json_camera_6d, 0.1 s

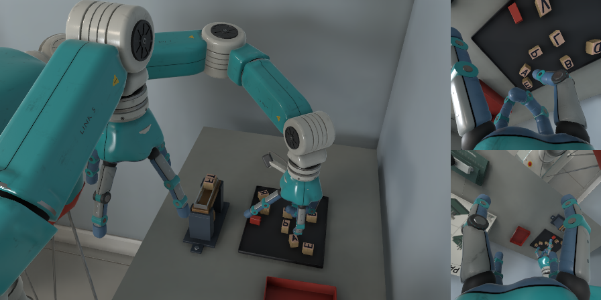R -118 56 575, -1 81 58, 44 -52 73, 126, tips 0 -73 123, 72 0 123, 0 72 123, -72 0 123. L 144 144 889, -1 81 58, 4 -58 81, 33, tips 0 23 123, 99 0 106, 0 -23 123, 17 0 87. Camera 704, 0 -81 -58
{"right": {"position": [-0.118, 0.056, 0.575], "rotation": [-0.899, -0.259, 0.352, 0.437, -0.522, 0.732], "gripper": 0.126, "thumb": [0.000, -0.073, 0.123], "index": [0.072, 0.000, 0.123], "middle": [0.000, 0.072, 0.123], "ring": [-0.072, 0.000, 0.123]}, "left": {"position": [0.144, 0.144, 0.889], "rotation": [-0.999, -0.030, 0.024, 0.037, -0.581, 0.813], "gripper": 0.033, "thumb": [0.000, 0.023, 0.123], "index": [0.099, 0.000, 0.106], "middle": [0.000, -0.023, 0.123], "ring": [0.017, 0.000, 0.087]}}

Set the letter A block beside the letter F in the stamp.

{"right": {"position": [-0.118, 0.056, 0.575], "rotation": [-0.899, -0.258, 0.353, 0.437, -0.522, 0.732], "gripper": 0.126, "thumb": [0.000, -0.073, 0.123], "index": [0.072, 0.000, 0.123], "middle": [0.000, 0.072, 0.123], "ring": [-0.072, 0.000, 0.123]}, "left": {"position": [0.146, 0.151, 0.894], "rotation": [-0.996, 0.040, -0.076, -0.085, -0.581, 0.810], "gripper": 0.033, "thumb": [0.000, 0.023, 0.123], "index": [0.098, 0.000, 0.106], "middle": [0.000, -0.023, 0.123], "ring": [0.017, 0.000, 0.087]}}
